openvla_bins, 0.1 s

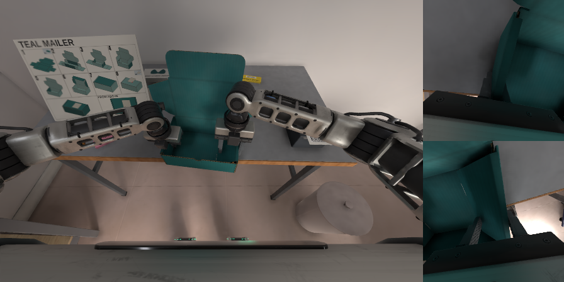R 63 32 533, -4 66 75, 99 11 -5, 54. L -151 14 589, 3 37 93, 99 11 -8, 9. Base. Head 0 56. Camera 516, 0 -56 -83

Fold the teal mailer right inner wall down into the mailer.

129 129 129 127 128 128 125 128 128 128 128 128 128 16 128 128 128 128 128
